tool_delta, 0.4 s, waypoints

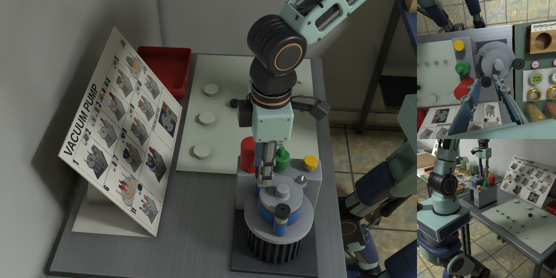R 88 663 547, 0 100 0, 6 0 -100, 35. Base. Camera 873, -2 73 69, 100 2 0

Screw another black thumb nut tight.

R500499500500500501465 B500500500
